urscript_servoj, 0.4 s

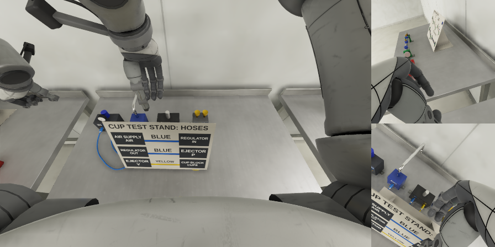R joints 111 29 -65 107 -82 98 -76, 365 97 1274, -33 1 -94, 94 -2 -33, 43, tips 14 21 134, 25 80 135, 7 80 135, -12 81 132. L joints 118 104 -120 122 -115 90 -40, 474 519 1171, 35 3 -94, 10 -100 0, 15, tips 16 -29 122, 18 -72 124, 7 -47 80, -11 -43 71. Torso joints 821. Base. Camera 126 2 1508, 57 -1 -82, -2 -100 0
servoj([1.9290, 0.4982, -1.1297, 1.8682, -1.4350, 1.7052, -1.3263]) # right
rq_move(150) # right
set_thumb([0.014, 0.021, 0.134]) # right
set_index([0.025, 0.080, 0.135]) # right
set_middle([0.007, 0.080, 0.135]) # right
set_ring([-0.012, 0.081, 0.132]) # right
servoj([2.0591, 1.8088, -2.0890, 2.1319, -2.0142, 1.5686, -0.6897]) # left
rq_move(219) # left
set_thumb([0.016, -0.029, 0.122]) # left
set_index([0.018, -0.072, 0.124]) # left
set_middle([0.007, -0.047, 0.080]) # left
set_ring([-0.011, -0.043, 0.071]) # left
set_torso([0.821])
set_base([0.000, 0.000, 0.0000])

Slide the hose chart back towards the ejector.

servoj([1.9545, 0.5062, -1.1382, 1.8626, -1.4047, 1.6946, -1.3300]) # right
servoj([2.0601, 1.8090, -2.0882, 2.1313, -2.0133, 1.5695, -0.6911]) # left
set_thumb([0.016, -0.028, 0.122]) # left
set_base([0.000, 0.000, -0.0003])
